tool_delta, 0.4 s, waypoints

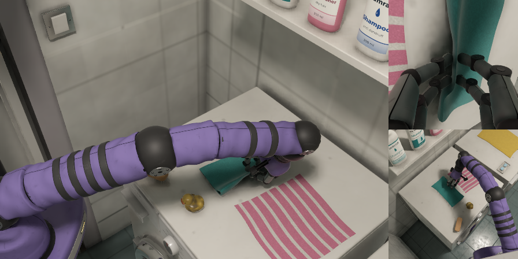R 155 905 753, -30 88 37, -55 -48 69, 4, tips 18 -7 147, 18 14 147, -18 9 148, -18 -10 147. Camera 941, -1 71 71, 100 2 0

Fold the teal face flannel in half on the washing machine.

R500500500500500500547t500474500i500519499m500524499r500476499
